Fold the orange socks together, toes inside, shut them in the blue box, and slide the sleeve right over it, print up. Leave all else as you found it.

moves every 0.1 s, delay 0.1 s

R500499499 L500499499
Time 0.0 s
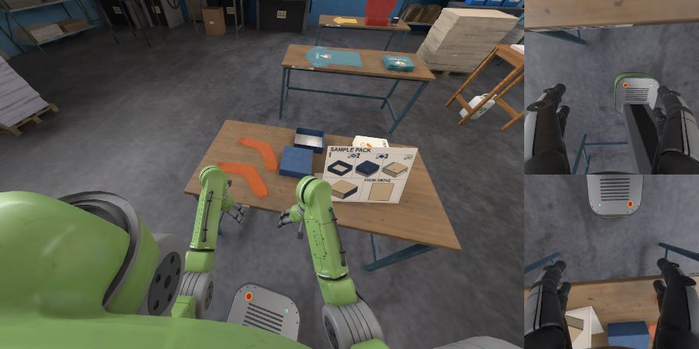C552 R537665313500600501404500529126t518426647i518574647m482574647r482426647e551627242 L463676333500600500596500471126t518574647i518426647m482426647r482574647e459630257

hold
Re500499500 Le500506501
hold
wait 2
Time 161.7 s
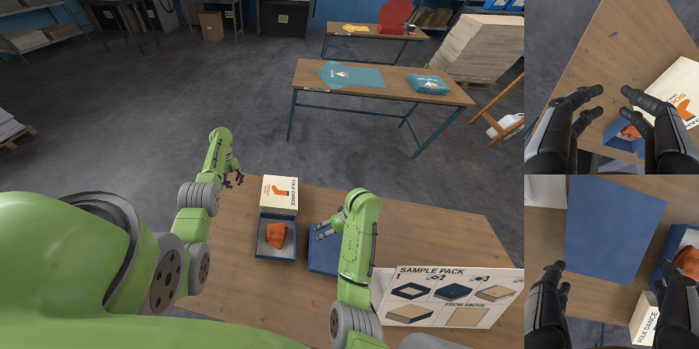C552 R577678311500600502400501495126t519426647i518574647m482574647r482426647e556638240 L466679375511598481591498542024t518520646i518480647m482480647r482520646e459607310

R505509481499516500500
R504510484500514500500
R503507488500511500500
R502504492500507500500
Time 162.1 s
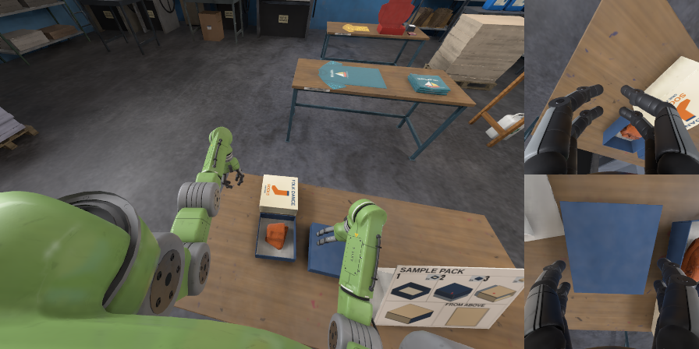C552 R579682304500600501402500517126t519426647i518574647m482574647r482426647e555641234 L466679376511598481591498542024t518520646i518480647m482480647r482520646e459607310

R501502495500503500500
hold
hold
Re501503504
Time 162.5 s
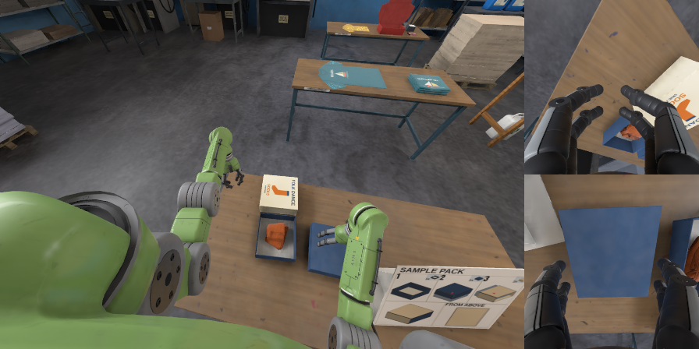C552 R579683302500600501402500522126t519426647i518574647m482574647r482426647e554641232 L466679376511598481591498542024t518520646i518480647m482480647r482520646e459607310

hold
hold
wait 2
Rt500498499i500502499m500501499r500499499
Rt500491495i500509496m500509496r500491496
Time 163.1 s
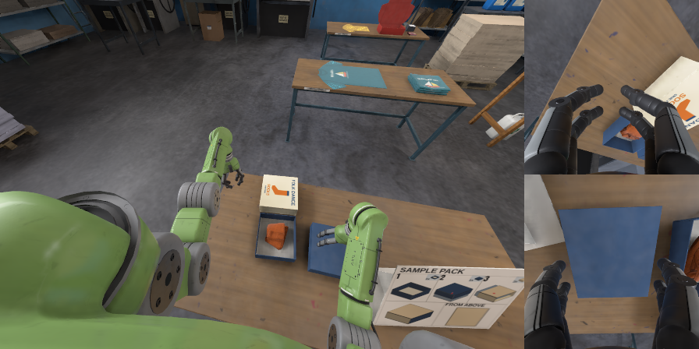C552 R579683302500600501402500522126t519426647i518574647m482574647r482426647e554642232 L466679376511598481591498542024t518520646i518480647m482480647r482520646e459607310

Rt500482488i500519489m500519489r500481489
Rt500477483i500524484m500524484r500476484
Rt500481485i500520486m500520486r500480486
Rt500490491
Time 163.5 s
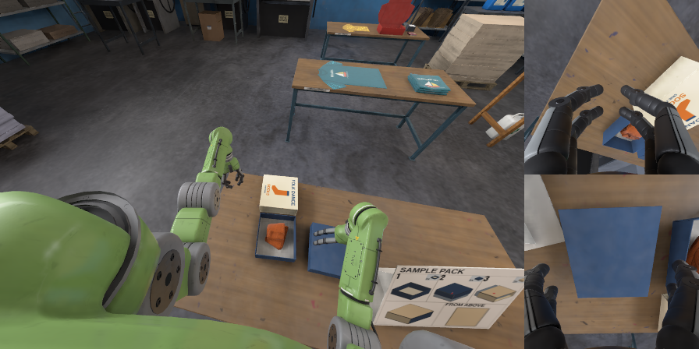C552 R579683302500600501402500522126t519405633i518594635m482594635r482406635e554642232 L466679376511598481591498542024t518520646i518480647m482480647r482520646e459607310

hold
Ri500502498m500502498
hold
R501501499
R501504499
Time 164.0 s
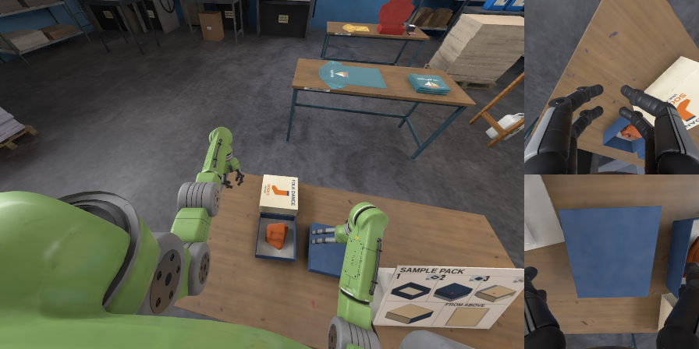C552 R579683302500600501402500522126t519399627i518601630m482602629r482398629e554642232 L466679376511598481591498542024t518520646i518480647m482480647r482520646e459607310

R500508499
R500512499
R501515499
R501517499500500500500
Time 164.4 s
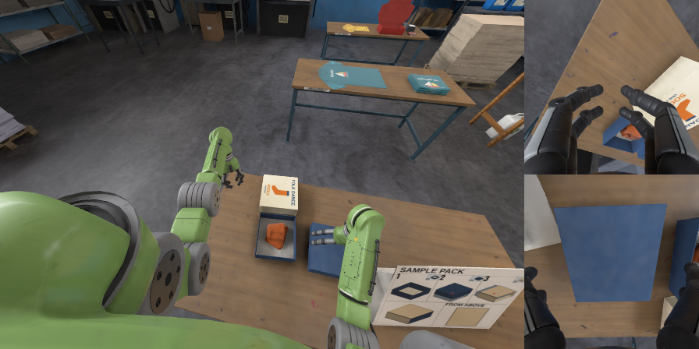C552 R579687302500600501402500522126t519399627i518600630m482603628r482398629e554643232 L466679376511598481591498542024t518520646i518480647m482480647r482520646e459607310

R501518499
R500518499
R500517499500501500500
R500516499
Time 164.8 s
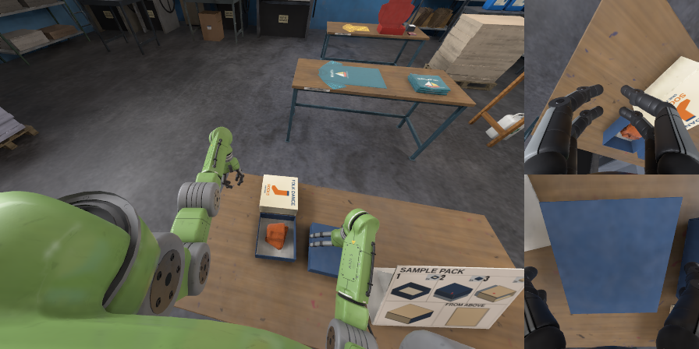C552 R579695302500600500402500522126t519399627i518600630m482603628r482398629e554644231 L466679376511598481591498542024t518520646i518480647m482480647r482520646e459607310

R500513499
R500509499
R500505498
hold
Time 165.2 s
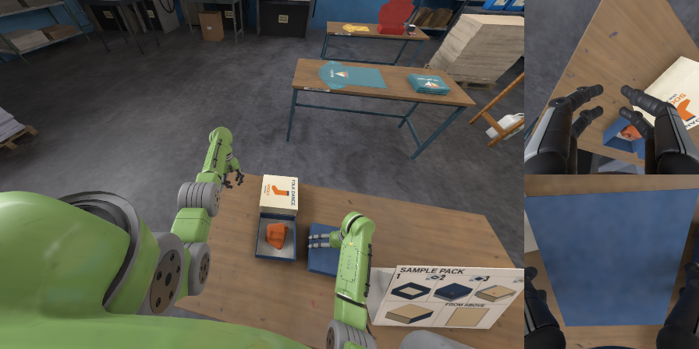C552 R580701302500600500403500522126t519399627i518600630m482603628r482398629e554645230 L466679376511598481591498542024t518520646i518480647m482480647r482520646e459607310

R500500499
hold
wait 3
R500501499
R500502499
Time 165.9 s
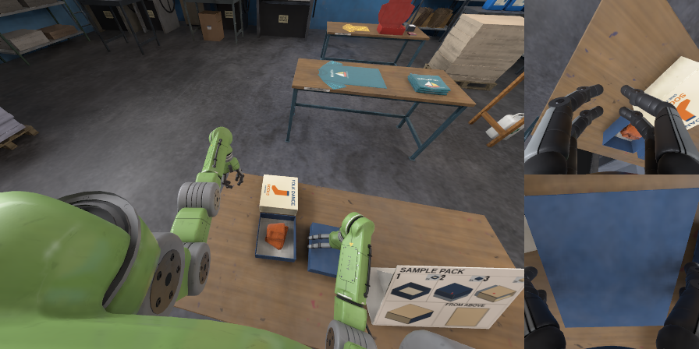C552 R580701302500600500403500523126t519399627i518600630m482603628r482398629e554645230 L466679376511598481591498542024t518520646i518480647m482480647r482520646e459607310

R500503499
R500503499
R500503499
R500503499
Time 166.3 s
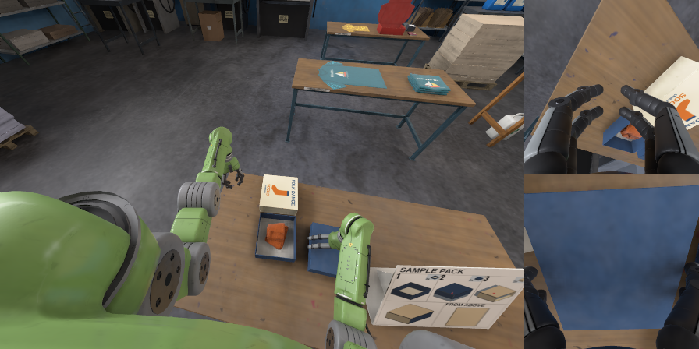C552 R580702303500600500403500523126t519399627i518600630m482603628r482398629e554646230 L466679376511598481591498542024t518520646i518480647m482480647r482520646e459607310

R500503499
R500503499
R500503499i500502498
R501503499i500502498
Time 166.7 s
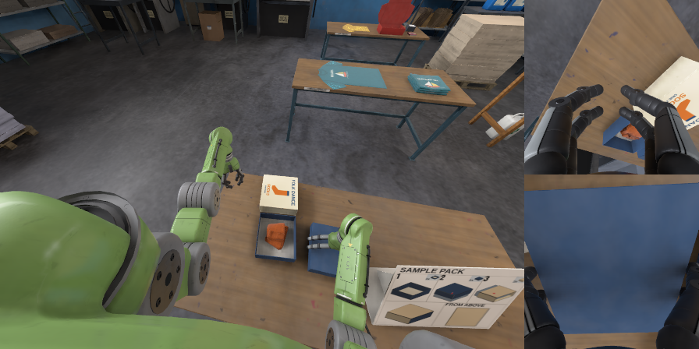C552 R579704303500600500403500523126t519399627i518601629m482603628r482398629e554646230 L466679376511598481591498542024t518520646i518480647m482480647r482520646e459607310

R500499499i500503498
hold
R501499499
R501500499i500499501
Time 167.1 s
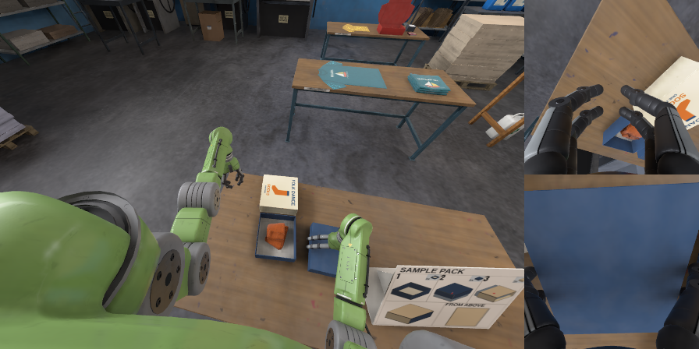C552 R579704303500600500403500523126t519399627i518604627m482603628r482397628e554646230 L466679376511598481591498542024t518520646i518480647m482480647r482520646e459607310

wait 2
Rt500502502i500496503r500503502
Rt500505504i500493504r500506503
Ri500499500r500503501
Rt500501500i500499501m500497502r500501501
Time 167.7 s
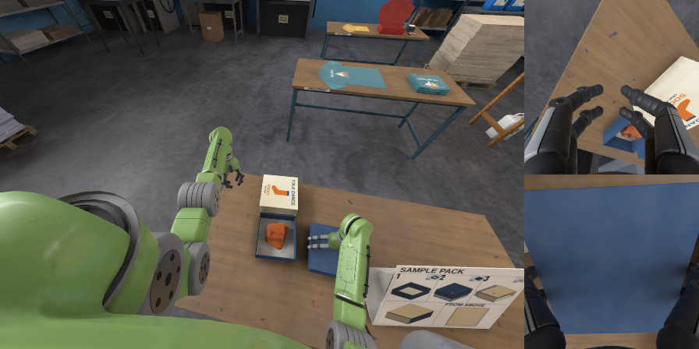C552 R580704303500600500403500523126t519401629i518601630m482603628r482401630e554646230 L466679376511598481591498542024t518520646i518480647m482480647r482520646e459607310

Rt500503502i500495505m500492506r500504504
Ri500493506
Rm500495504r500506505
Rm500496503
Ri500494504
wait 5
R500499499
R500498499
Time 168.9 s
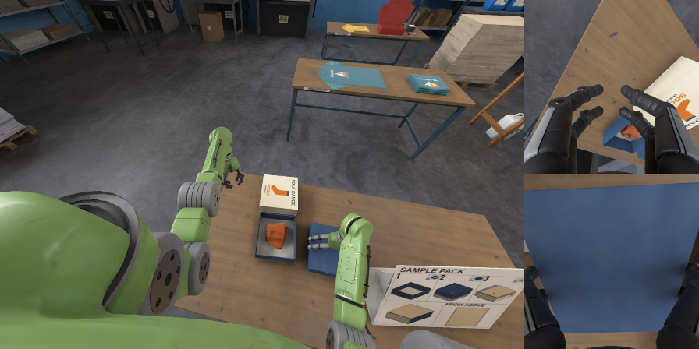C552 R580703303500600501403500523126t519402629i518600630m482601630r482400630e554646230 L466679376511598481591498542024t518520646i518480647m482480647r482520646e459607310

R500497499
R500496499
R500496499
R500496499m500498502
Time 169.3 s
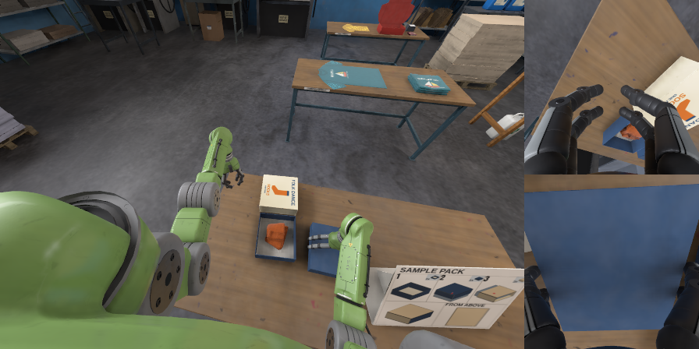C552 R579702303500600500403500523126t519402630i518599631m482600630r482401632e554646230 L466679376511598481591498542024t518520646i518480647m482480647r482520646e459607310

R500496499r500503502
R500496498t500505503i500494504m500496503r500505503
Rt500503502m500494504r500506503
Rt500503502m500494504r500506503
